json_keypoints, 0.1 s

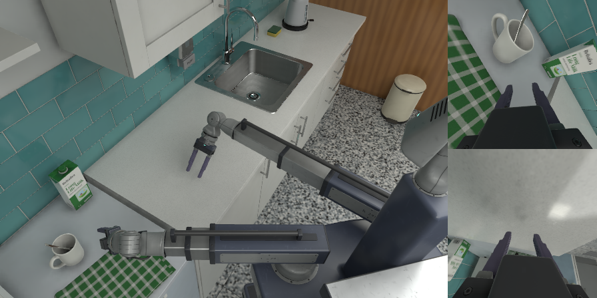R 528 414 51, -39 49 -78, -69 -72 -11, 46. L 290 771 80, 55 51 -66, 75 5 66, 40. Camera -328 482 1123, 66 -15 -74, -22 -98 0
{"right": {"points": [574.6, 355.1, 145.0, 550.5, 437.6, 54.9, 505.0, 390.3, 48.0]}, "left": {"points": [224.0, 709.4, 158.6, 312.6, 772.5, 99.6, 267.5, 769.2, 59.4]}}

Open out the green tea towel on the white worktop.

{"right": {"points": [567.4, 368.2, 145.6, 542.8, 450.4, 55.5, 497.1, 403.3, 49.1]}, "left": {"points": [216.7, 715.9, 155.2, 312.5, 765.4, 94.5, 270.5, 757.5, 51.8]}}
